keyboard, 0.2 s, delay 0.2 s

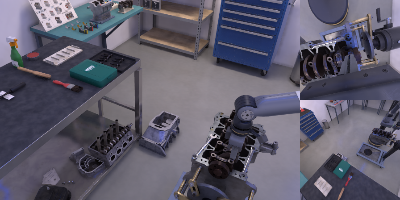R 331 825 775, 0 100 0, -45 0 -89, 5. Base. Camera 1864, 1 60 80, 100 -2 0

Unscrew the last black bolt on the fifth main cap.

> q24 z3
